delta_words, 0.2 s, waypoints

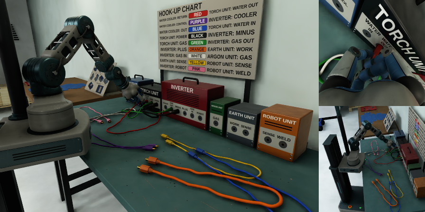R -119 334 1233, 52 74 43, 63 0 -77, 4, tips 0 -9 156, -12 0 128, 0 14 156, 24 0 97. Base. Camera 391, -1 28 96, 100 2 0

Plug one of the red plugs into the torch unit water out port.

R right 1 up 1 tipaway 0 open 11t500492499i499500500m500505500r500500502 B500500500
